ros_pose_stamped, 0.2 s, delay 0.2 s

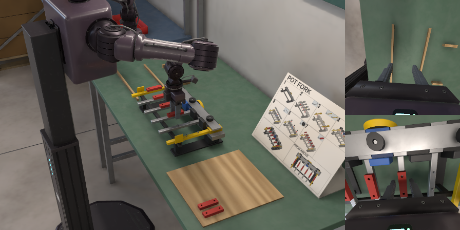R 356 -133 82, 0 0 -100, -10 -100 0, 38. L 396 370 148, 0 0 -100, 100 -9 0, 54. Base. Camera -396 -1476 1084, 40 73 -55, 87 -50 -3
right_pose: {position: {x: 0.3564, y: -0.1330, z: 0.0825}, orientation: {x: 0.999, y: -0.049, z: 0.000, w: 0.001}}
right_gripper: {position: 0.0379}
left_pose: {position: {x: 0.3965, y: 0.3696, z: 0.1482}, orientation: {x: -0.739, y: -0.674, z: 0.000, w: 0.003}}
left_gripper: {position: 0.0537}
base: {forward: 0.0000, left: 0.0000, turn_left: 0.000}

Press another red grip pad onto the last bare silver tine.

right_pose: {position: {x: 0.3545, y: -0.1332, z: 0.0830}, orientation: {x: 0.999, y: -0.049, z: 0.001, w: 0.001}}
left_pose: {position: {x: 0.3952, y: 0.3696, z: 0.1487}, orientation: {x: -0.739, y: -0.674, z: -0.001, w: 0.003}}
base: {forward: 0.0000, left: -0.0001, turn_left: 0.000}
